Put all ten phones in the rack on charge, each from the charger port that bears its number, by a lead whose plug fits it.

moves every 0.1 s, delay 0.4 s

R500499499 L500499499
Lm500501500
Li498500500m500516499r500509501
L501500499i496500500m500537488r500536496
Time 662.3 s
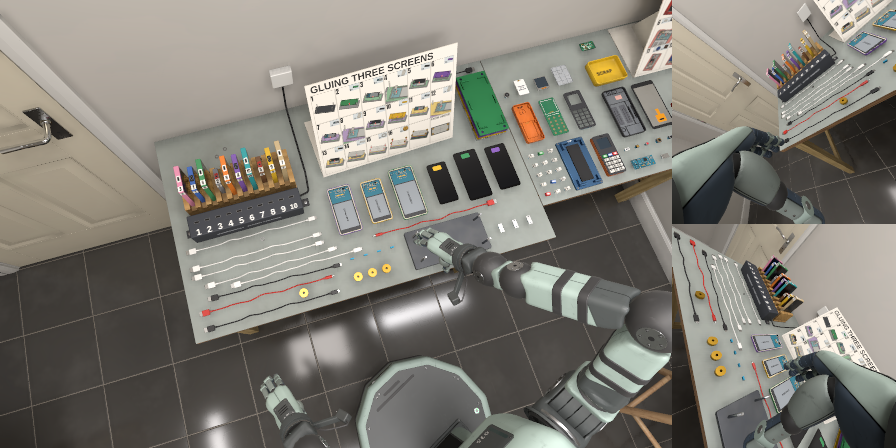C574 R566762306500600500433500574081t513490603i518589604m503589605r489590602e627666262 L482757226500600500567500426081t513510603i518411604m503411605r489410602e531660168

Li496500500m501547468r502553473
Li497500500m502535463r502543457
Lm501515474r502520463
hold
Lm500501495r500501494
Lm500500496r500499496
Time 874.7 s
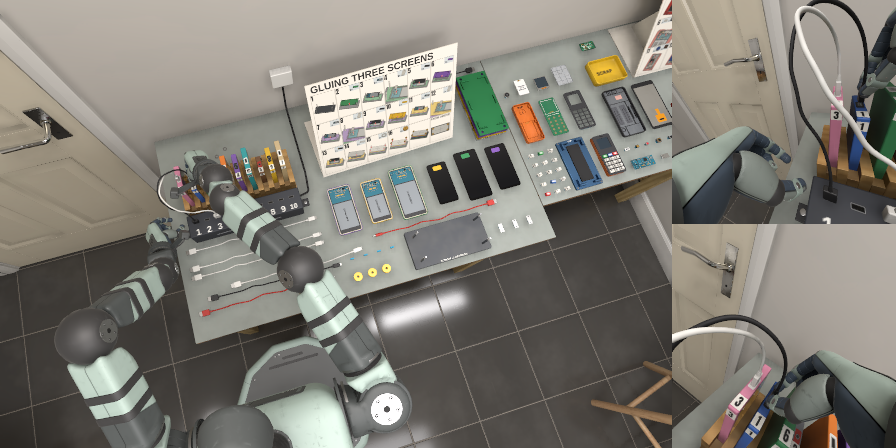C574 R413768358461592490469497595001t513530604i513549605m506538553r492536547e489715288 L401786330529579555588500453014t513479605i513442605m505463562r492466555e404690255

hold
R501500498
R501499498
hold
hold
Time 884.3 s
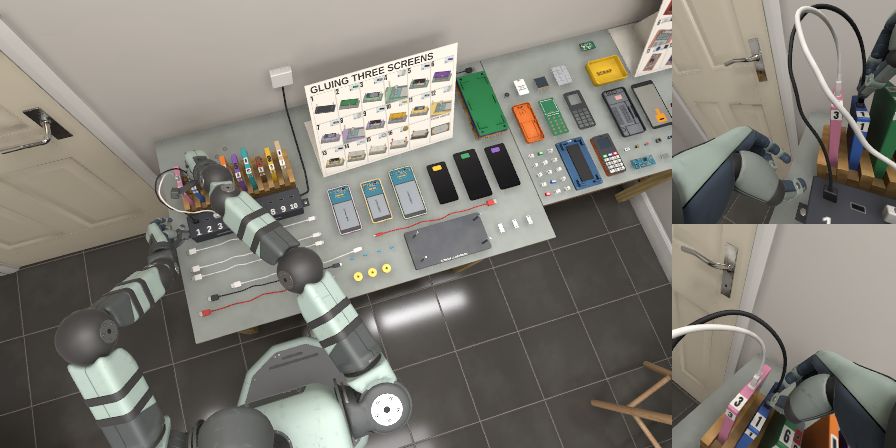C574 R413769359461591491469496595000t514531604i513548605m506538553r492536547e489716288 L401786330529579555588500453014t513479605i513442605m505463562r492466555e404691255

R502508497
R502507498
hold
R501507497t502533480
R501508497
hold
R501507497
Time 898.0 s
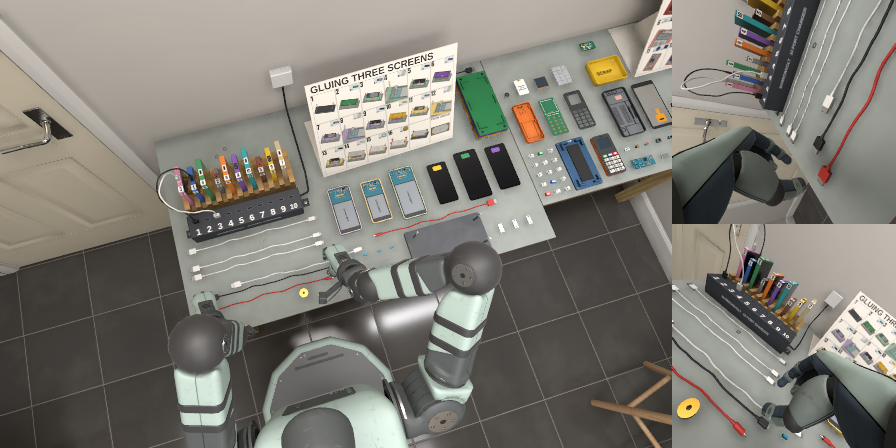C574 R502784303477597493471500596014t512520604i513559605m506536563r492534555e564684284 L423794276464593489528500404013t513478605i513443606m506463562r492466556e452681253

L498520499497499510500e512534522
L498522498498499510500e508538521
L498520498498499509500e505535517
L498515498498500507500
L498508498
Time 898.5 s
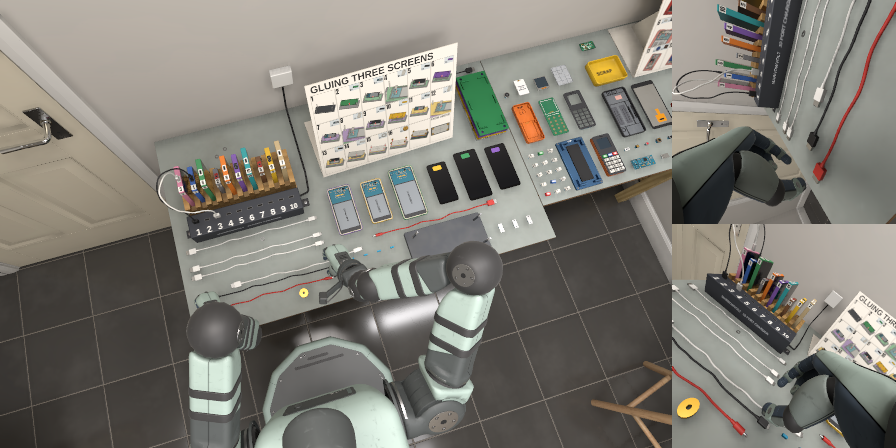C574 R502784303477597493471500596014t512520604i513559605m506536563r492534555e564683284 L422799275454587485529499404013t513478605i513443606m506463562r492466556e456689258

hold
hold
hold
L500500499e495502501
L500502500e491505502
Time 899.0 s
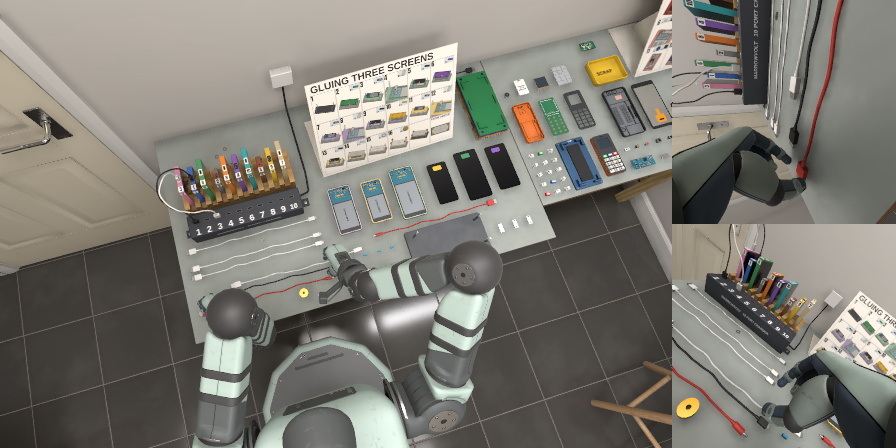C574 R502784303477597493471500596014t512520604i513559605m506536563r492534555e564683284 L421807275444581482530499405013t513478605i513443606m506463562r492466556e460703266

L501504499e490507503
L501504499e491507503
L501504498e491507503
L500503499e490507502
L500503499e490507502
L500503499e491506502
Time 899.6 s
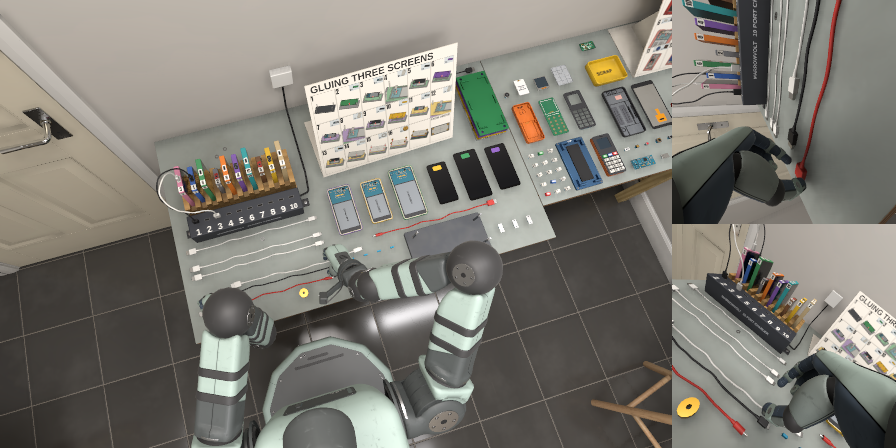C574 R502784303477597493471500596014t512520604i513559605m506536563r492534555e564684284 L421808275444581482530500405013t513478605i513443606m506463562r492466556e457704266

L500503499
L500500499
L500499499500500500500
hold
hold
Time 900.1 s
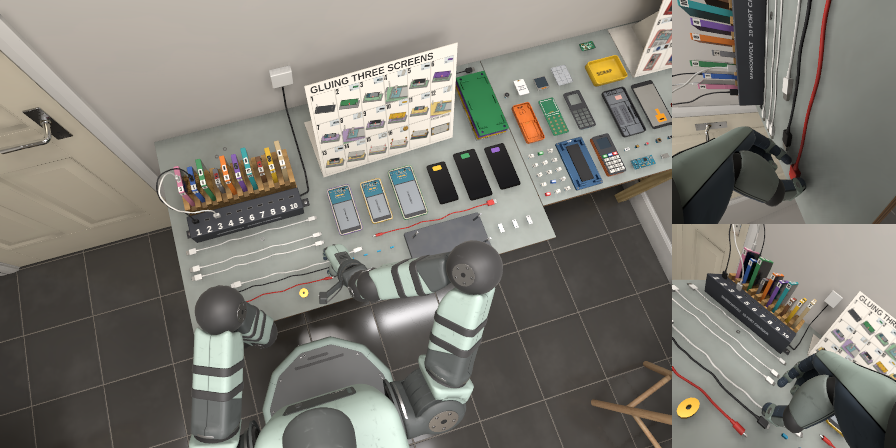C574 R502784303477597493471500596014t512520604i513559605m506536563r492534555e564683284 L422810275444581482530500405013t512479605i513443606m506463562r492466556e453708268

hold
hold
Lt500499500i500502500
Lt500495500i500506500
Lt500495500i500506500
Lt500495500i501507500
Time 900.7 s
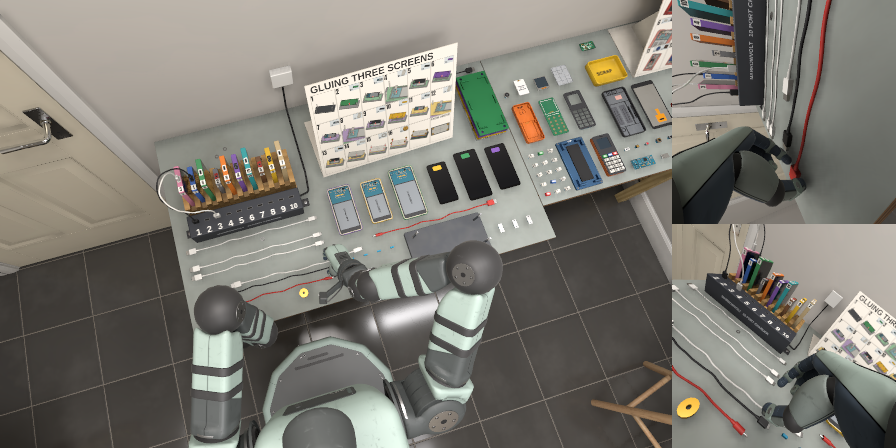C574 R502784303477597493471500596014t512520604i513559605m506536563r492534555e564683284 L422809275444581482530500405013t513479605i513443606m506463562r492466556e453707267

Lt500495500i501507500
Lt500494498i501508497r500500499
Lt501486495i502515494m500500497r500500497
Lt502478491i504521489
Lt502483494i503515494
Lt501490497i501509497m500500497r500500498
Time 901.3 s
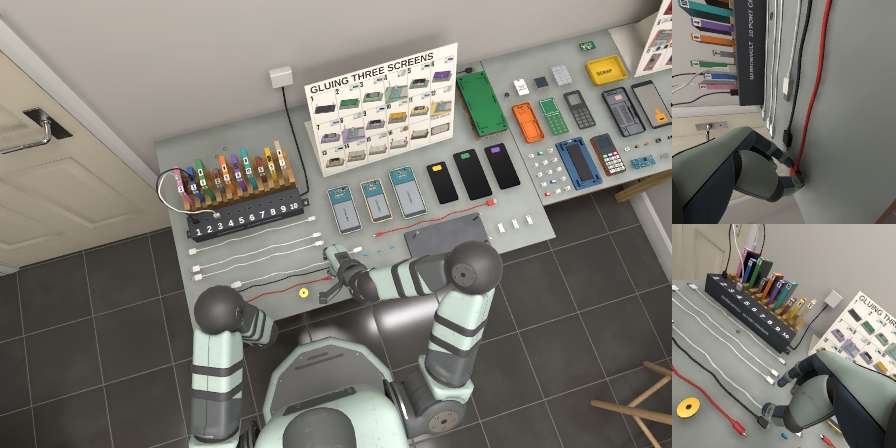C574 R502784303477597493471500596014t512520604i513559605m506536563r492534555e564683284 L422809275444581482530500405006t513475605i513449607m506463562r492466556e453707267

Li501509497r500500498
Lt502491497i501509497m500500497r500500498
Lr500500498
Lm500500498r500500498
Lm500500498r500500498
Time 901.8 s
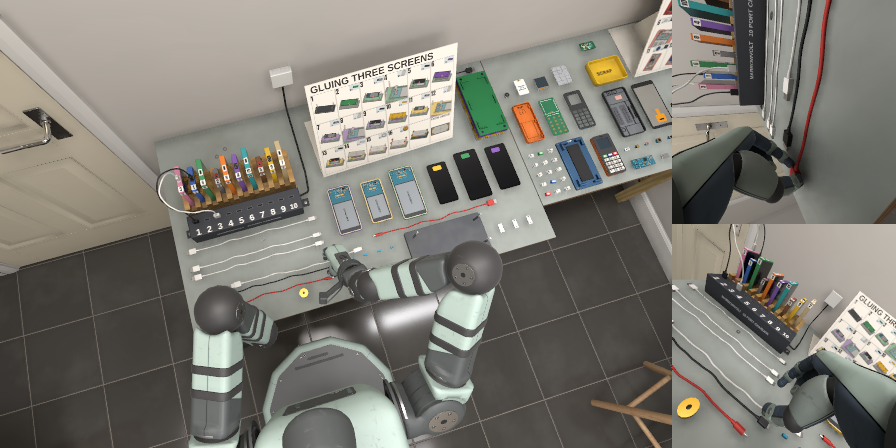C574 R502784303477597493471500596014t512520604i513559605m506536563r492534555e564683284 L422809275444581482530500405005t512474604i513450606m506463558r492466552e453707267

hold
L499497499m500500498r500499498
L499494499e493496499
L500492499e490495498
L500492499e489495498
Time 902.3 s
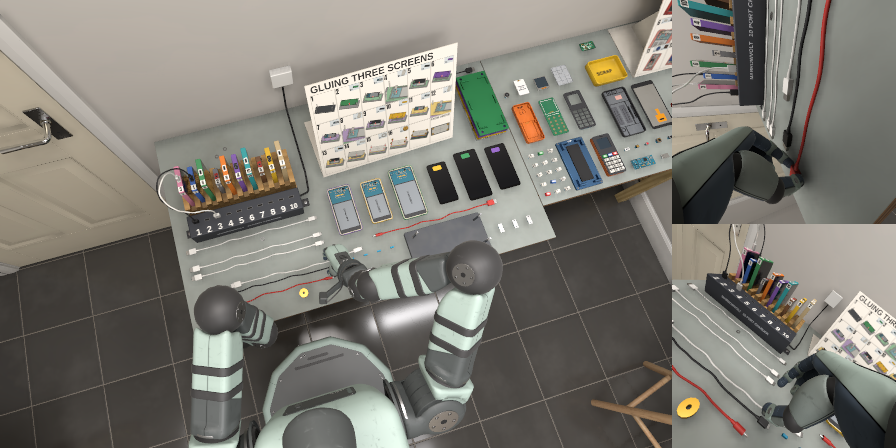C574 R502784303477597493471500596014t512520604i513559605m506536563r492534555e564683284 L422809275444581482530500405005t513474604i513450606m506463555r492466549e453707267

L500494498m500499499r499499499
hold
hold
hold
L501496500
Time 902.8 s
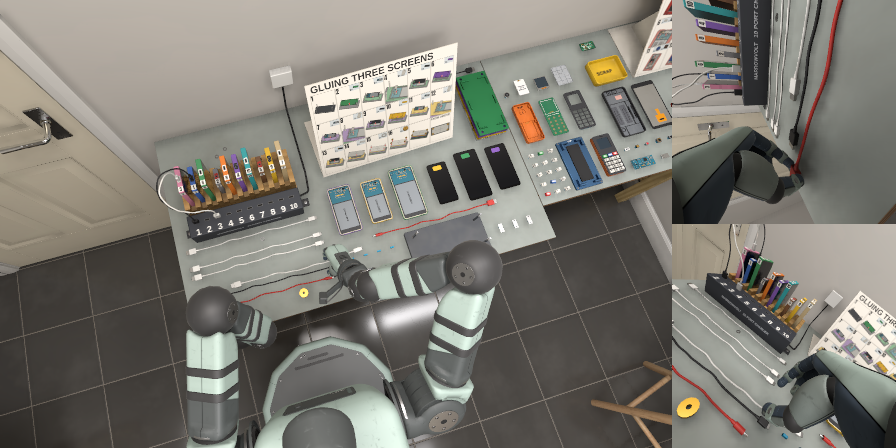C574 R502784303477597493471500596014t512520604i513559605m506536563r492534555e564683284 L422806275444581482530500405005t513474604i513450606m506462553r492465547e450705267

L501492500501500499500
L502486501501500498500
L502483501501501497500
L504480501501501496500
L505478501501500495500
L506477501501500496500e485474483
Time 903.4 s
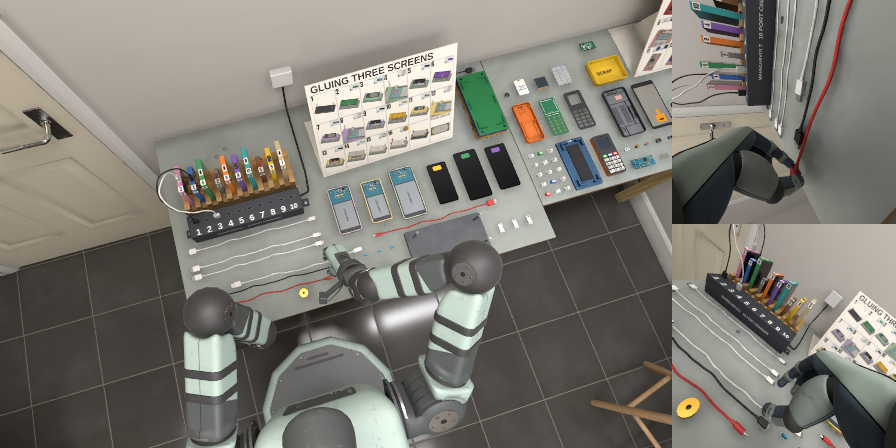C574 R502784303477597493471500596014t512520604i513559605m506536563r492534555e564683284 L422804275445582483530500405005t513474604i513450606m506462553r491464547e450703266

L506477500501501496500
L506478501502501496500
L505477502502500495500
L506478502501500495500
L507478501501500495500
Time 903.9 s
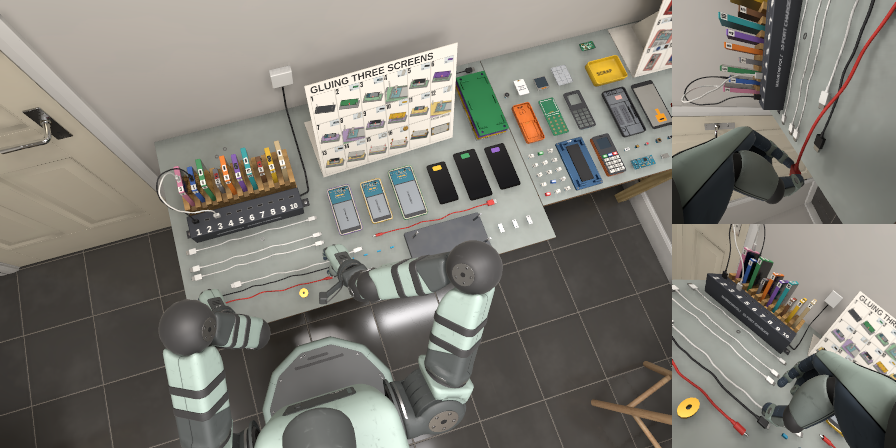C574 R502784303477597493471500596014t512520604i513559605m506536563r492534555e564683284 L425794276450585485529500404005t513474604i513450606m506462553r491464547e444690259

L507478501501500496500
L507478502502500495500
L507478503502500495500
L507478503501500495500
L508478503501500495500
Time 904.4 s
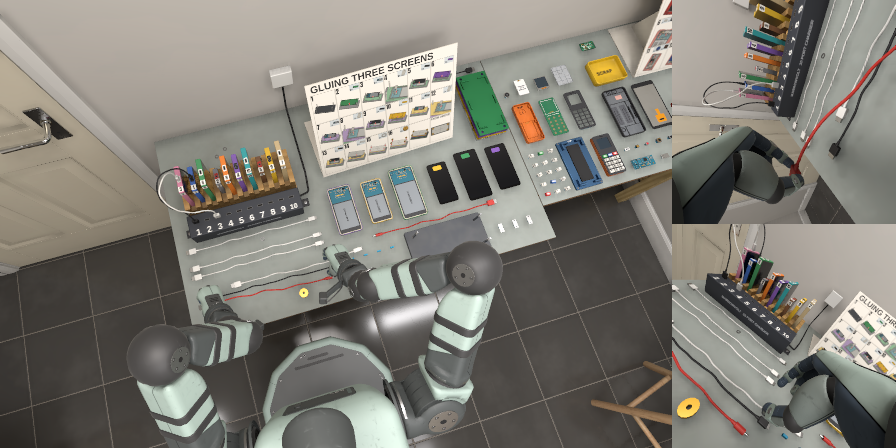C574 R502784303477597493471500596014t512520604i513559605m506536563r492534555e564683284 L428782278458590487529500404005t513474604i513450606m506462553r491464547e438679248

R500499499 L508478503501500495500
L509478503502500495500
L509478503502500496500e490493483
L509479503501500496500
L509479503501500495500
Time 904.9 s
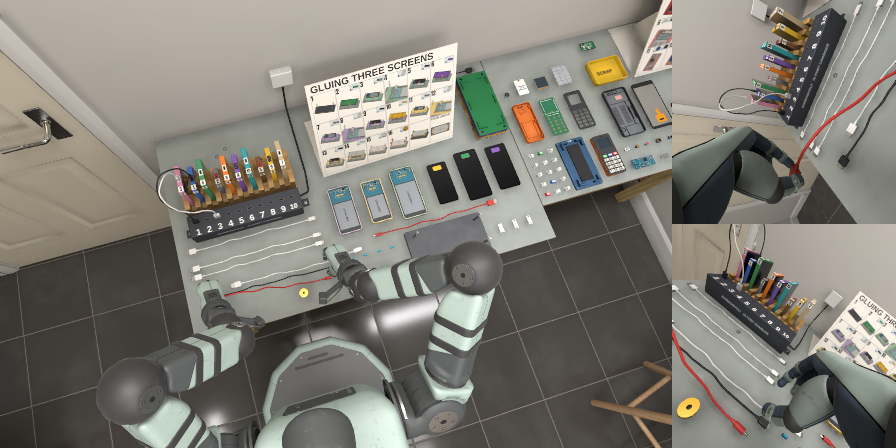C574 R502784303477597493471500596014t512520604i513559605m506536563r492534555e564684284 L432771280465593490528500404005t513474604i513450606m506462553r491464547e433670236

L509479502501500495500
L509478502502500495500
L510478502502500496500e492498489
L511479503501500496500e488502494
L510480503501500496500e486505497
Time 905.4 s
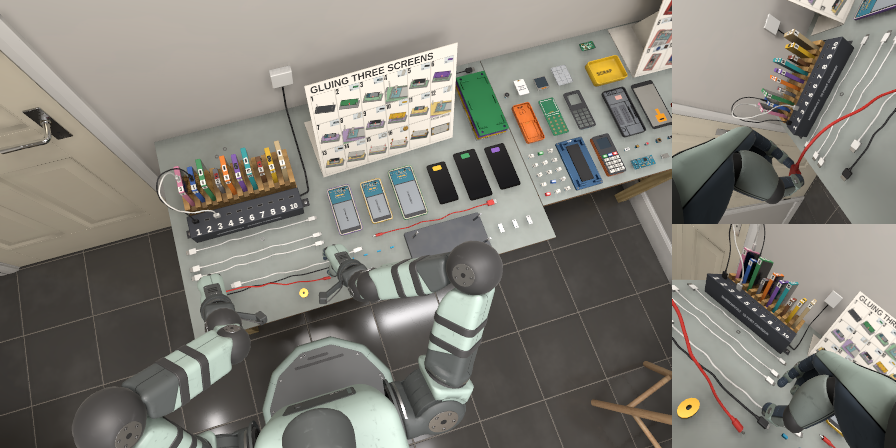C574 R502784303477597493471500596014t512520604i513559605m506536563r492534555e564683284 L437759282474596492528500404005t513474604i513450606m506462553r491464547e428666224

L509480502501500496500e487505497
L508479501501500496500
L508479501501500496500e492503496
L507480501501500497500e491505499
L505482501501500498500
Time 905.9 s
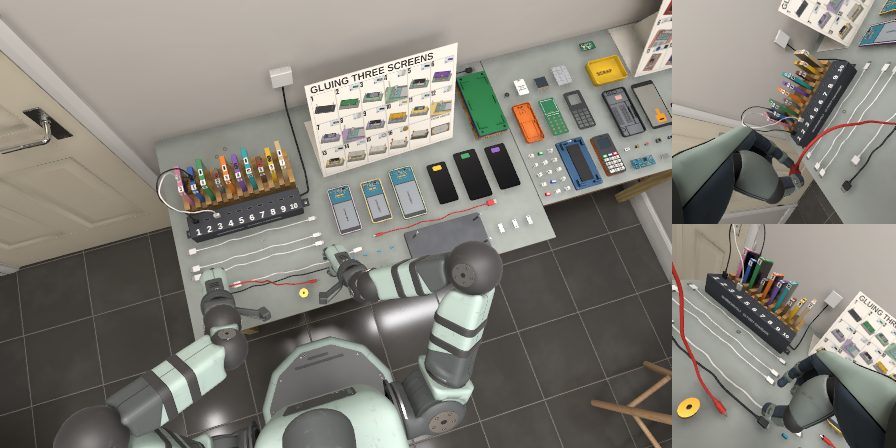C574 R502784303477597493471500596014t512520604i513559605m506536563r492534555e564683284 L442750284481598494528500404005t513474604i513450606m506462553r491464547e423666220

L503485501
L502489499
L501494499
hold
hold
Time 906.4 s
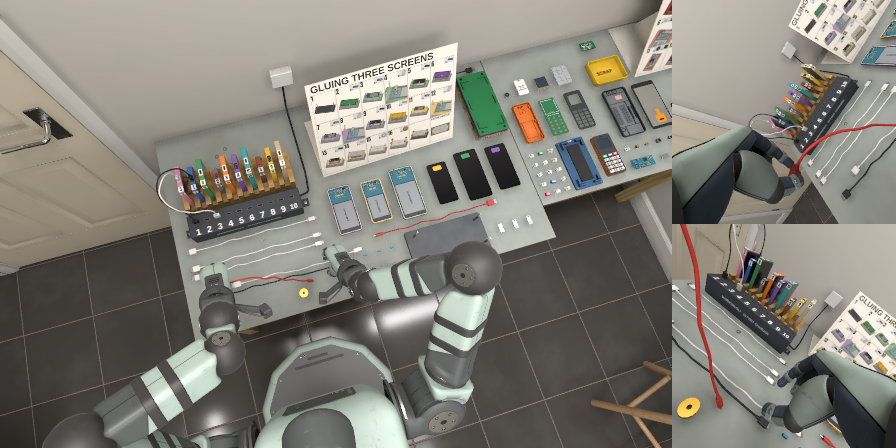C574 R502784303477597493471500596014t512520604i513559605m506536563r492534555e564683284 L446740285486599496528500404005t513474604i513450606m506462553r491464547e419667218

hold
hold
Rt500498501i500502501m499500501
Rt500491502i500509502m499501510
Rt500482502i502517502m498513530
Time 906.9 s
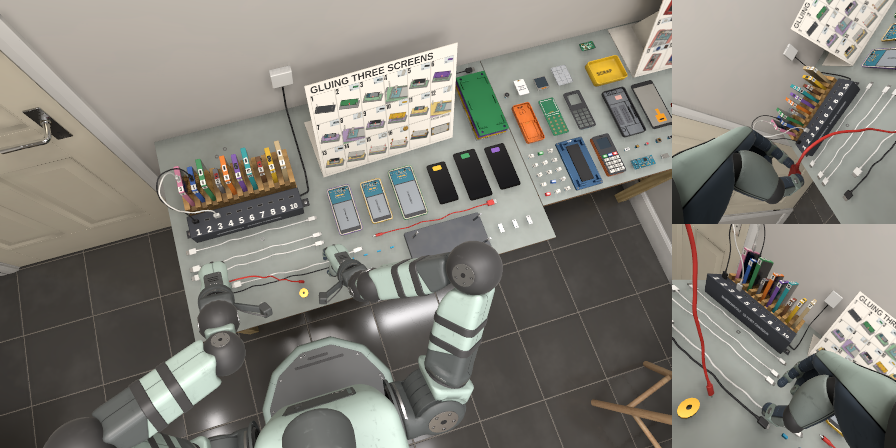C574 R502784303477597493471500596014t512520604i513559605m506536563r492534555e564683284 L446738285486599496528500404005t513474604i513450606m506462553r491464547e419666216

Rt501478500i505524499m498540539
Rt501479498i507520498m499550530
Rt500486497i505513497m502539512
Rm502519501
Rm502507499
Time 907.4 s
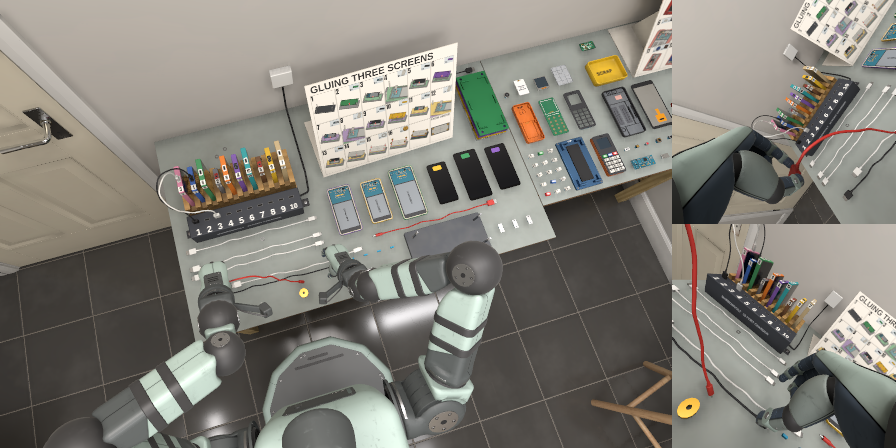C574 R502784303477597493471500596037t512507606i514572607m504541585r492534555e564683284 L446738285486599496528500404005t513474604i513450606m506462553r491464547e419666216

hold
Rt500501501i501500500m500499500
R499500498t500501500i501501500m500499500
R498502498501500499500i501500500 L500499498
R495504497501500498500t500503501i500499500m500497500 L498499498500500499500
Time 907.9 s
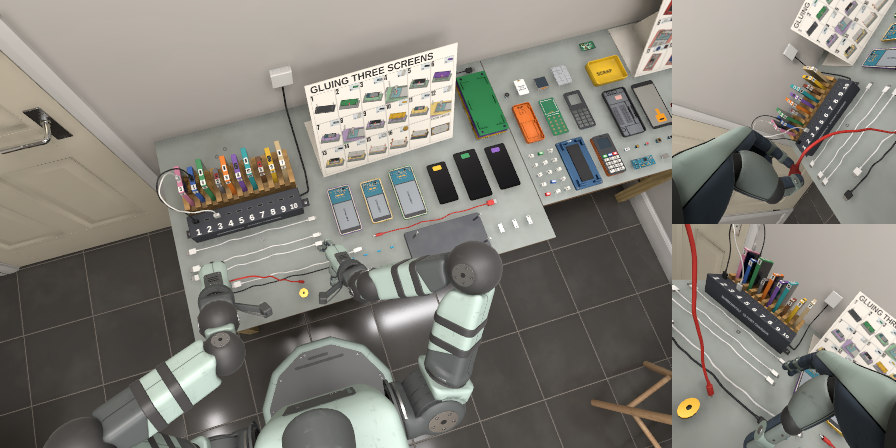C574 R502784303477597493471500596081t512490603i519587605m505589605r492534555e564683284 L446738285486599496528500404005t513474604i513450606m506462553r491464547e419666216

R493505496501500497500t500505501m500498500 L496499498
R491506495501500496500t501500500m500499500 L495499497
R491507494501500495500t500501500i500497500m500497500 L495499497
R491508494501500495500t500504500i500495500m500495500 L496499497
R491508495502500496500t500507500i500495500m500495500 L496499498
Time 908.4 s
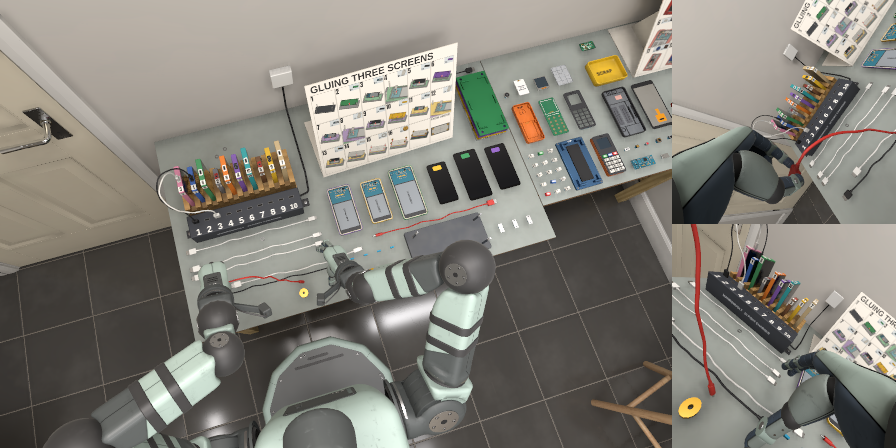C574 R501785303479598494471500596080t512494604i520585605m505586605r492534555e558683285 L445738285487599496528500404005t513474604i513450606m506462553r491464547e418667216

R490508495502500496500t500506500i500495500m500495500 L496498498
R490508495502500496500t500505500i500495500m500495500 L496498497
R490508494501500496500t500505500i500495500m500492500 L496498497
R491508494501500496500t500506500i500495500m500495500 L495499497
R491509495502500495500t500508500i500493500m500493500 L496499498
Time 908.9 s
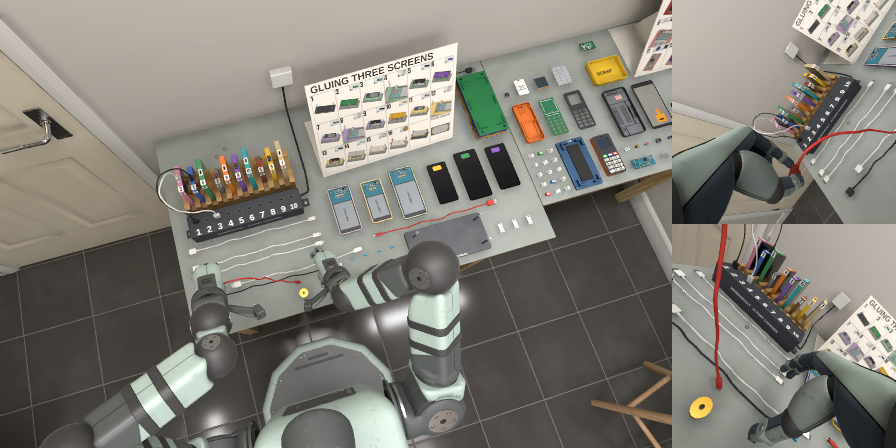C574 R496789300487599496471500596068t513500604i520579605m505581605r492534555e543683284 L443738284487599496528500404005t513474604i513450606m506462553r491464547e416667214

R492508495502500495500t500505500i500495500m500495500 L496499498
R492508495501500496500t500507500i500493500m500492500 L496499498
R491507495501500496500 L497499497
R491507495502500496500t500507500i500495500m500495500 L497499497
R492507495502500496500t500504500i500495500m500495500 L497499497
